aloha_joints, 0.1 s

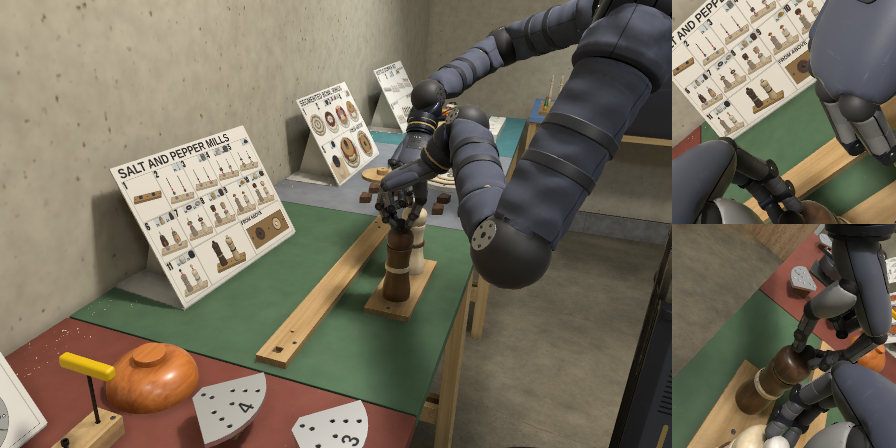R joints 68 38 -98 107 84 -41 -29, 404 -29 179, 0 0 -100, -5 100 0, 12, tips 15 32 124, 24 58 125, 6 59 125, -10 43 56, -22 42 51. L joints 18 30 -57 128 -2 -94 64, 396 92 179, 0 0 -100, -100 -5 0, 11, tips 15 -33 124, 23 -59 125, 6 -59 125, -10 -43 56, -22 -42 51. Torso joints 885. Base. Camera 120 1014 579, 38 -84 -39, -91 -41 2
[0.314, 0.527, -0.992, 2.232, -0.026, -1.641, 1.115, 0.11, 0.015, -0.033, 0.124, 0.023, -0.059, 0.125, 0.006, -0.059, 0.125, -0.010, -0.043, 0.056, -0.022, -0.042, 0.051, 1.188, 0.662, -1.710, 1.869, 1.464, -0.723, -0.504, 0.12, 0.015, 0.032, 0.124, 0.024, 0.058, 0.125, 0.006, 0.059, 0.125, -0.010, 0.043, 0.056, -0.022, 0.042, 0.051, 0.885, 0.000, 0.000, 0.000]

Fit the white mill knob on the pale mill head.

[0.314, 0.527, -0.992, 2.229, -0.025, -1.639, 1.115, 0.00, 0.017, -0.046, 0.121, 0.022, -0.052, 0.122, 0.006, -0.055, 0.124, -0.010, -0.043, 0.055, -0.022, -0.042, 0.051, 1.187, 0.661, -1.711, 1.866, 1.464, -0.723, -0.506, 0.00, 0.015, 0.046, 0.120, 0.023, 0.054, 0.124, 0.006, 0.051, 0.121, -0.011, 0.043, 0.055, -0.022, 0.042, 0.051, 0.885, 0.000, 0.000, 0.000]
